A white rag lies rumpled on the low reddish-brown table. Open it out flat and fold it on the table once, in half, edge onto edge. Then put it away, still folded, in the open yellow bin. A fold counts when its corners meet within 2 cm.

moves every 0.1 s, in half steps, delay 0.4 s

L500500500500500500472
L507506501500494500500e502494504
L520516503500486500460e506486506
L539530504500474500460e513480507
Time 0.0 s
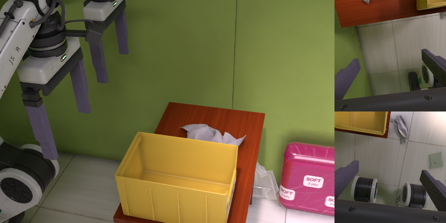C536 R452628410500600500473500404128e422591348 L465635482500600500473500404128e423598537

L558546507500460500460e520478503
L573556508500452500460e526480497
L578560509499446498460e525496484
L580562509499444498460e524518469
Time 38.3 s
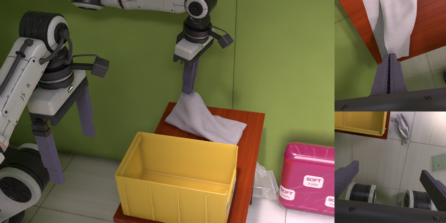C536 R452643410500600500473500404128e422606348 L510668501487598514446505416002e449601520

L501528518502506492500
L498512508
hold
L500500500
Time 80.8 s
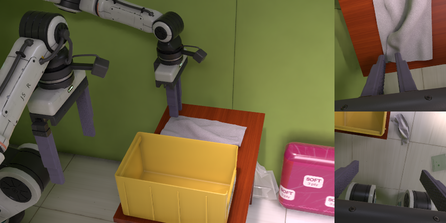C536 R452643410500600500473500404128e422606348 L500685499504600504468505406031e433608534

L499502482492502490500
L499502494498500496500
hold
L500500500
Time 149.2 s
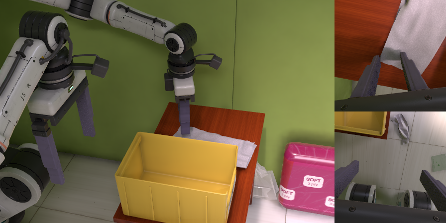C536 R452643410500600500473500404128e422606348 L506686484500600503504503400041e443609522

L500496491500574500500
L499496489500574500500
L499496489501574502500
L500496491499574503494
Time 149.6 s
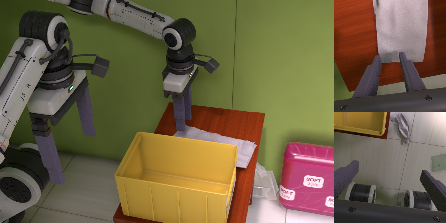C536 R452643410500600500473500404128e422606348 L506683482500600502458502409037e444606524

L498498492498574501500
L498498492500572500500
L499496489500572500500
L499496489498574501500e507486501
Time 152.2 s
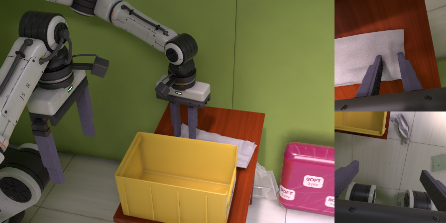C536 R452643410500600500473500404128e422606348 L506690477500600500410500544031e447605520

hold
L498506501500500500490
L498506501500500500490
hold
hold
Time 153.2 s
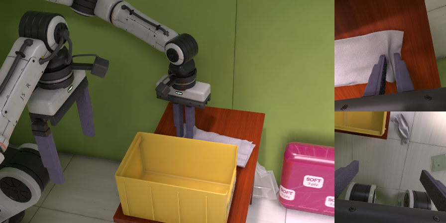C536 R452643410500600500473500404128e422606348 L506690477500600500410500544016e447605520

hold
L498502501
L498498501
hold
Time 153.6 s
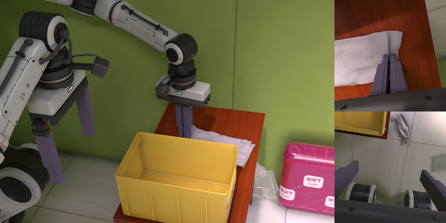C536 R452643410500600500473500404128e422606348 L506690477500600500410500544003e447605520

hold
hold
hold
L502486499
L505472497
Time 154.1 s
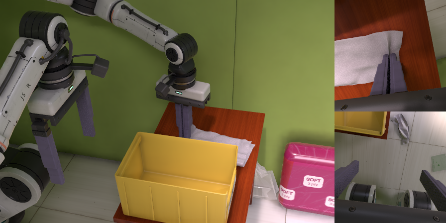C536 R452643410500600500473500404128e422606348 L506690477500600500410500544002e447605520

L511456494499500498500
L512448493499500494500
L512452493499500494500
L512462493497500495500
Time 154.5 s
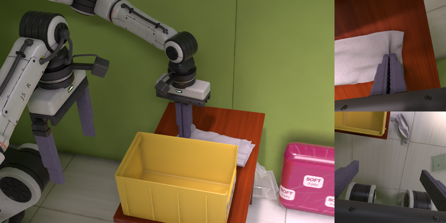C536 R452643410500600500473500404128e422606348 L506688476500600500410500544002e447604520

L510478497498500496500
hold
L499500498
hold
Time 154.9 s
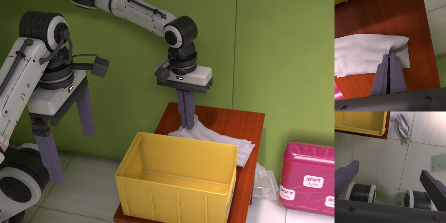C536 R452643410500600500473500404128e422606348 L509678475504600499410504544002e448601522

hold
hold
L493514504501500502500
L486526508502500504500
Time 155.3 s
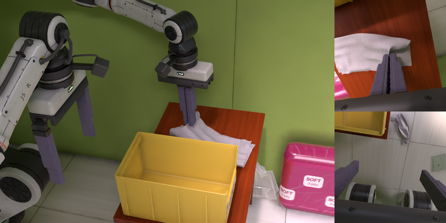C536 R452643410500600500473500404128e422606348 L510676475505600498410505543002e448600523

L482536510501500506500
L482538510501500506500
L484538509
L491534505501500502500
L496526502
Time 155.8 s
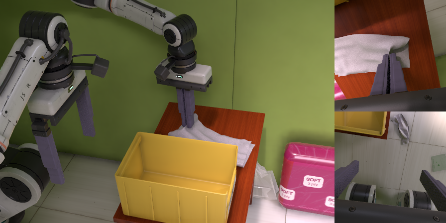C536 R452643410500600500473500404128e422606348 L508679476504600499410504544002e447601523

L500522500
L503516501
L502514499500500500511
hold
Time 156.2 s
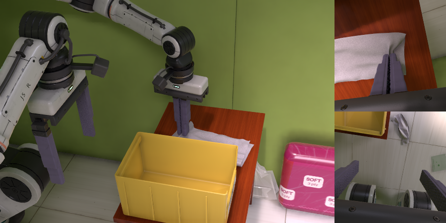C536 R452643410500600500473500404128e422606348 L505687477500600500410500544002e446604522

hold
hold
L498504501500500500511
hold
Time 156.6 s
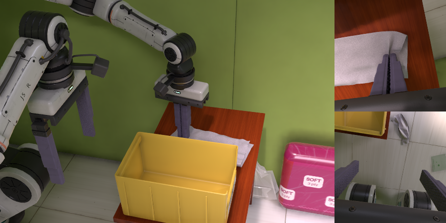C536 R452643410500600500473500404128e422606348 L505690477500600500410500544002e446605521

L498506501501500502512
hold
hold
hold
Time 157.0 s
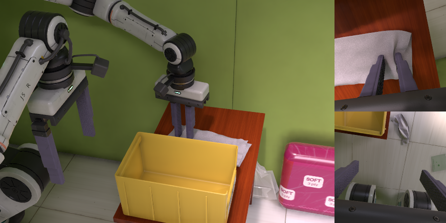C536 R452643410500600500473500404128e422606348 L506690477501600500410501544024e446605521

L498506501500500504500
L500508500501500506500
hold
L498508501501500502507
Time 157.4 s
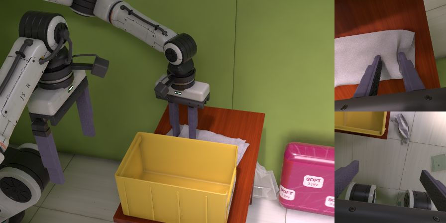C536 R452643410500600500473500404128e422606348 L506690477500600501410500544036e447605520

L495508503
L493508504500500500514
L489510506
L488508507500500500521
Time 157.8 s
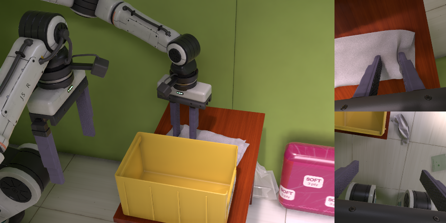C536 R452643410500600500473500404128e422606348 L506690477498600501410497544036e448605518

L488508507
L489508506
L491508505
hold
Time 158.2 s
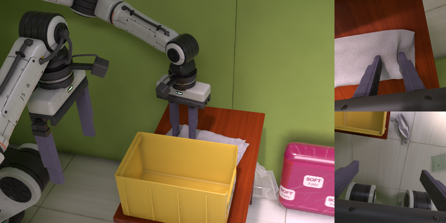C536 R452643410500600500473500404128e422606348 L505690477498600501410498544036e447605519

hold
hold
hold
L496498502
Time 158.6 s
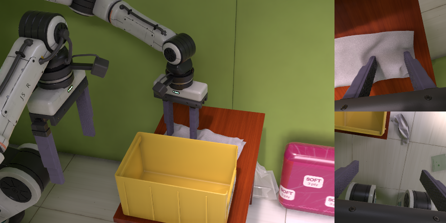C536 R452643410500600500473500404128e422606348 L504690478499600501410498544057e446605521

L495486503501498502490e502488508
L499470503500488500500
L503460505499476498490
L501462511499460498500
L501468513499446498483
L501474513499440498500
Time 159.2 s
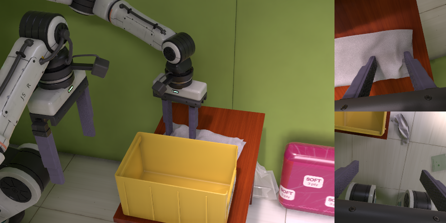C536 R452643410500600500473500404128e422606348 L503690478498600501410498544057e446604522

L501480513500442500500
L501486511500454500500
L499490507500470500500
L500494504500486500500
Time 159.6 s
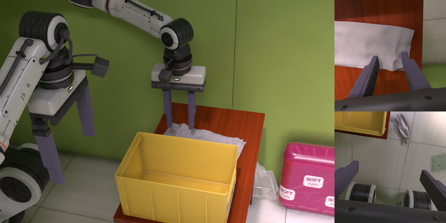C536 R452643410500600500473500404128e422606348 L504681480500600500401500515047e445601526

hold
hold
hold
L496504502500518500500
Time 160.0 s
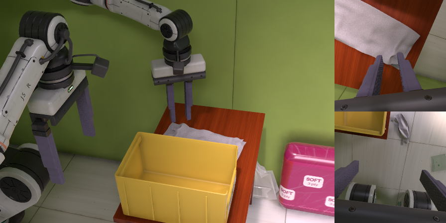C536 R452643410500600500473500404128e422606348 L504678483500600500402500481029e444601528

L493510508500538500494
L489514513500552500500
L489514513500562500500
L488514516500566500500
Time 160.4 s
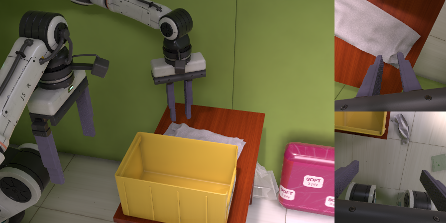C536 R452643410500600500473500404128e422606348 L504677483500600500402500481029e444601528

L487516514500566500496
L489518513500560500500
L491520512500550500500e496492509
L495524507500530500500
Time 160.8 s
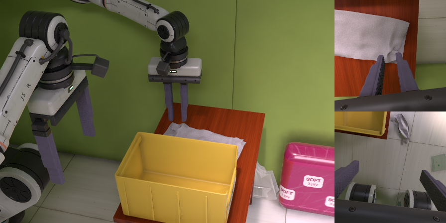C536 R452643410500600500473500404128e422606348 L501680485500600500403500523023e442600530

L499526503
L498526501
L500520500500500500491
L502512499
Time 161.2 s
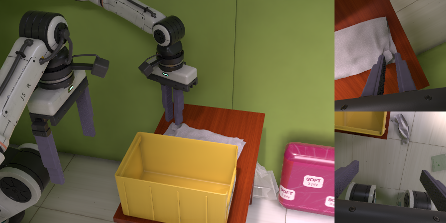C536 R452643410500600500473500404128e422606348 L499684488500600500420500560020e441599532

hold
hold
hold
hold
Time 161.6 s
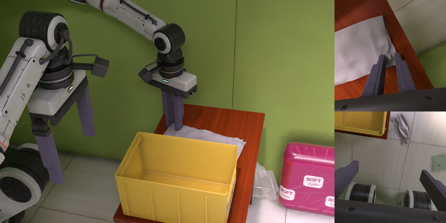C536 R452643410500600500473500404128e422606348 L499689488500600500421500562020e441601531

L498500501500500500495
L500500500500500500495
L500500500500500500495
hold
hold
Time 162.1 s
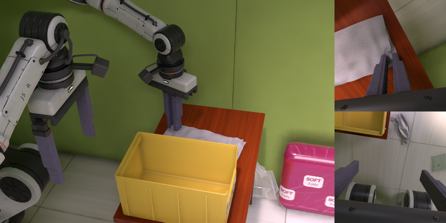C536 R452643410500600500473500404128e422606348 L499690488500600500421500562011e441601531

hold
hold
hold
hold
hold
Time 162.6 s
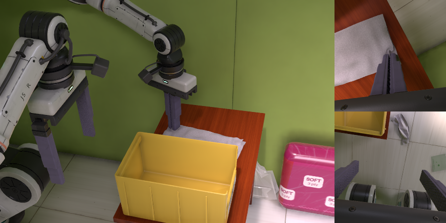C536 R452643410500600500473500404128e422606348 L499690488500600500421500562001e441601531

L501488502500504500500
L503478505500510500500
L505478509500516500500
L502484512500520500500
L500494516500522500500
L498506517500520500500
L498516513500514500500
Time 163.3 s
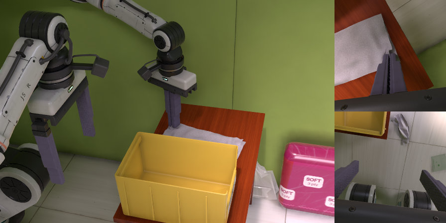C536 R452643410500600500473500404128e422606348 L499688489500600500423500563001e441600532

L499516507
L499510503500502500500
hold
hold
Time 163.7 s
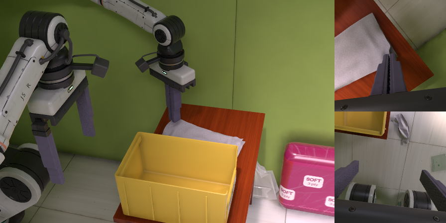C536 R452643410500600500473500404128e422606348 L499685492500600500433500574001e440598534

hold
L500504500
L500506500500500500514
L500504500500500500509
hold
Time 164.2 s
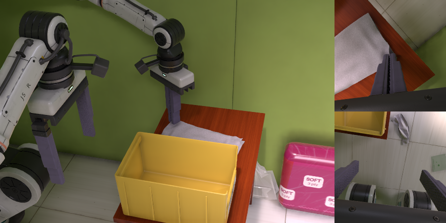C536 R452643410500600500473500404128e422606348 L499688493500600500437500577001e439599534

hold
hold
hold
L500500500500500500503
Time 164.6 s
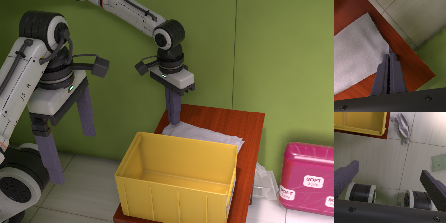C536 R452643410500600500473500404128e422606348 L499689493500600500437500577001e440599533

hold
L500498500
L499484498
L503472496
L513478486505500504500
L521494475508500507500
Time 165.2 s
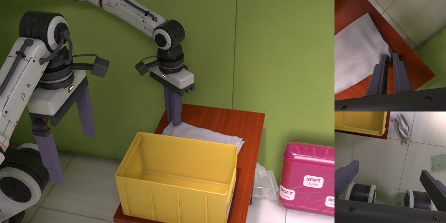C536 R452643410500600500473500404128e422606348 L499689493500600500437500577012e439599533

L517512477508502507500
R500500500 L509524488
L504528495503500501500
L502524499
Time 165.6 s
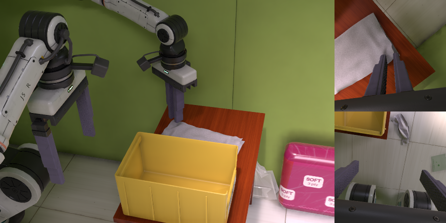C536 R452643410500600500473500404128e422606348 L501685491498600502437497577013e441598532

hold
L501504502
hold
hold
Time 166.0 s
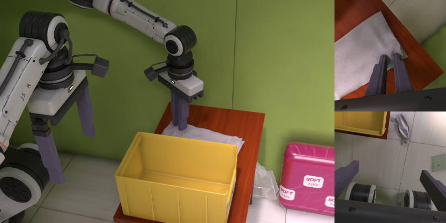C536 R452643410500600500473500404128e422606348 L503689488496600505437493578013e445602525

L494504506497500499513
L492504511495500496526
L489504513495500496500
L490504510
L492504507498500501500
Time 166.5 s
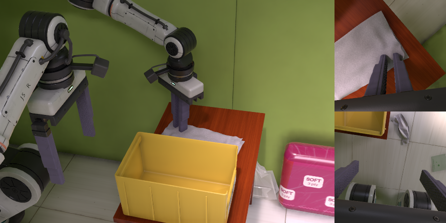C536 R452643410500600500473500404128e422606348 L503690488496600505437494578013e445602525

hold
hold
hold
L498494501
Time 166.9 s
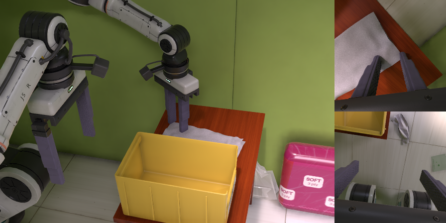C536 R452643410500600500473500404128e422606348 L501690490499600502437498578039e442601529

L499484498500496500506
L506476483500486500500
L513474470500474500500
L521482452499460498500
L525490445498452496500
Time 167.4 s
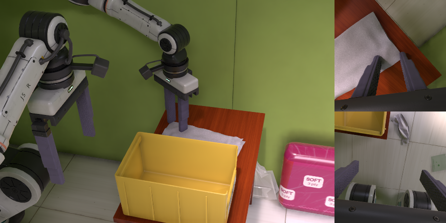C536 R452643410500600500473500404128e422606348 L501690491499600502437498578039e442601530

L521498452496460497500
L515500469499472498500
L506500483500486500500
hold
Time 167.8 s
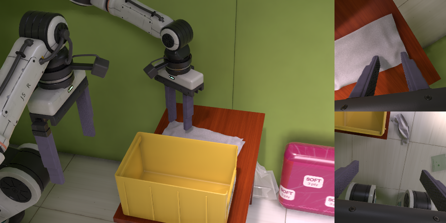C536 R452643410500600500473500404128e422606348 L504685484499600501423499564045e445601526

hold
hold
L500512500
L500524500
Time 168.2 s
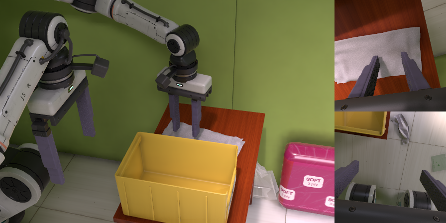C536 R452643410500600500473500404128e422606348 L507685477500600500411500545045e448603521

L500526500
L500522500
L500516500
L500512500
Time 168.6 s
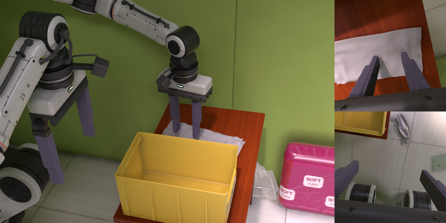C536 R452643410500600500473500404128e422606348 L507686477500600500411500545045e448604520

hold
hold
L490506499500496500500
L478506498500492500500
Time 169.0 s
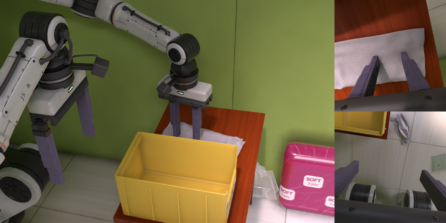C536 R452643410500600500473500404128e422606348 L507690477500600500411500545045e447605519

L464506497500488500500e487496523
L456506495500486500500
L451506495498484501500
L452506496499484503500
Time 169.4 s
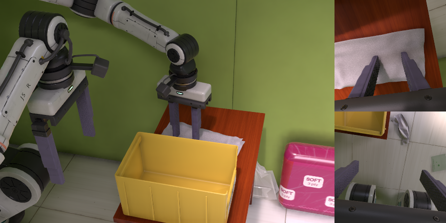C536 R452643410500600500473500404128e422606348 L506690476500600500410500543045e447606519

L461506496501486502500
L471506498500490500500
L481506499498494501500
hold
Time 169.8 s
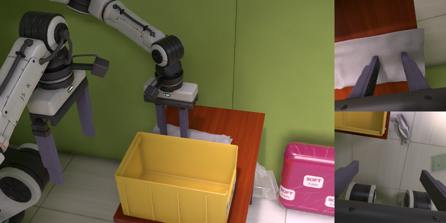C536 R452643410500600500473500404128e422606348 L499690475501600500406501535045e444605524

hold
hold
hold
hold
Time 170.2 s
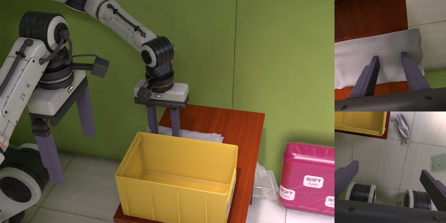C536 R452643410500600500473500404128e422606348 L493690475501600500404501528045e441605527

hold
L502506499
L505504497
L505490497
L502478499
L503480501
hold
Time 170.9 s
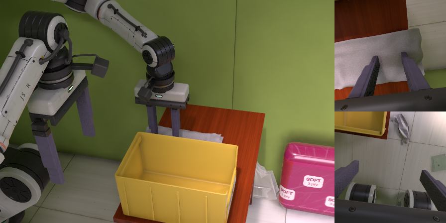C536 R452643410500600500473500404128e422606348 L493690475500600500404500527046e442605527

L500498500
hold
hold
hold
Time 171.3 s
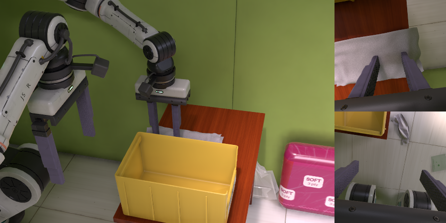C536 R452643410500600500473500404128e422606348 L494687475500600500404500527045e442604527

R500492500e500490500 L500492500e502490499
R500478500e500478500 L500480500e502478499
R500466500e500466500 L500466500e502466499
R500456500e500458500 L500456500e500460500
R500446500e503452501 L500446500e501454502
R500452500e503456501 L500452500e502456499
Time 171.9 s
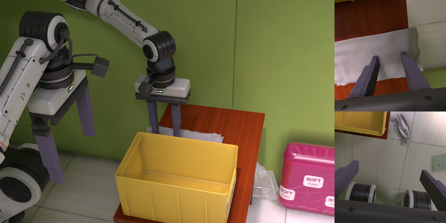C536 R452643410500600500473500404128e422605348 L494686475500600500404500527045e442603527

R500460500e500460500 L500460500e502460499
R500462500e500462500 L499462498e501462497
R500462500e500462500 L500462500e501462497
R500462500e500462500 L500462500e500462500
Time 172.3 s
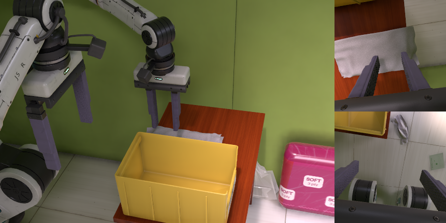C536 R452633410500600500473500404128e423596348 L494677475500600500404501527045e442594528

R500464500e500462500 L500464500e500462500
R500462500e500462500 L500462500e500462500
R500462500e500462500 L500462500e500462500
R500462500e500462500 L498462501e500462500
